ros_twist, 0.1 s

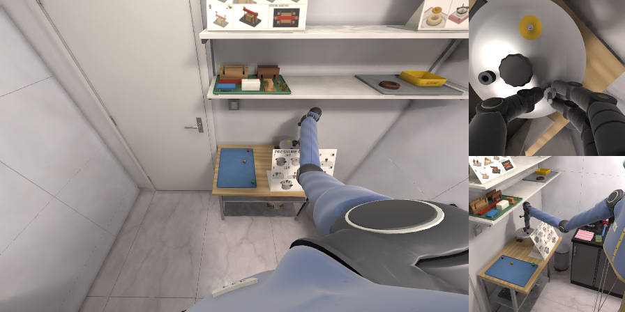R 737 -922 171, 2 0 -100, 19 -98 0, 10, tips 0 -16 176, 15 16 177, -15 16 178. Base. Head -26 44. Camera 131 -46 950, 64 -31 -70, -44 -90 0

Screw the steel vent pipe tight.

twist: {linear: {x: -0.002, y: -0.004, z: -0.002}, angular: {x: -0.03, y: 0.01, z: -0.03}}
gripper: {position: 0.000}
thumb: {thumb_x: 0.000, thumb_y: 0.000, thumb_z: 0.000}
index: {index_x: 0.000, index_y: 0.000, index_z: 0.000}
middle: {middle_x: 0.000, middle_y: 0.000, middle_z: 0.000}
cmd_vel: {linear: {x: 0.000, y: 0.000}, angular: {z: 0.00}}
head: {pan: 0.00, tilt: 0.00}
